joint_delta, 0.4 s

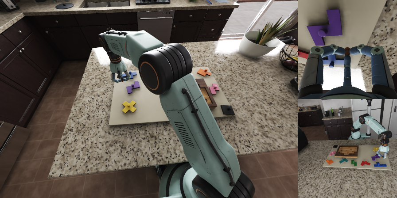R joints -31 41 59 -5 72 -35, 528 323 59, 0 0 -100, 38 93 0, 13, tips 0 -15 132, 13 7 132, -12 7 132. Torso joints 235. Base. Camera 44 203 554, 54 -6 -84, -11 -99 0

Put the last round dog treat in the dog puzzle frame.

R565364700508433438487t500504498i495497496m506496496 B500500500
